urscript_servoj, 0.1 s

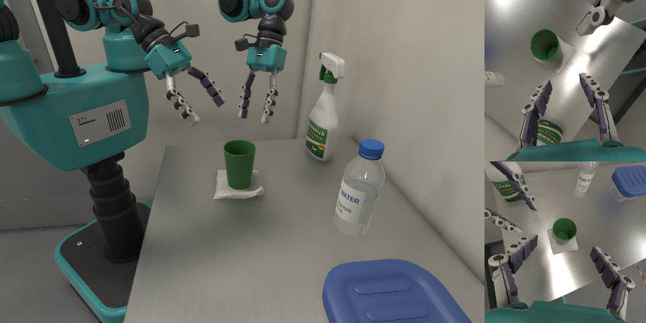R joints -29 22 153 -11 51 17, 523 54 180, 62 18 -76, 28 -96 0, 104. L joints 11 35 140 24 90 -103, 556 178 142, 7 -40 -91, -100 2 -9, 59. Torso joints 213. Camera 954 -359 429, -53 65 -54, 78 63 0
servoj([-0.5115, 0.3813, 2.6704, -0.1948, 0.8888, 0.2963]) # right
rq_move(25) # right
servoj([0.1977, 0.6168, 2.4437, 0.4181, 1.5772, -1.8032]) # left
rq_move(126) # left
set_torso([0.213])

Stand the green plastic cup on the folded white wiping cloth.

halt
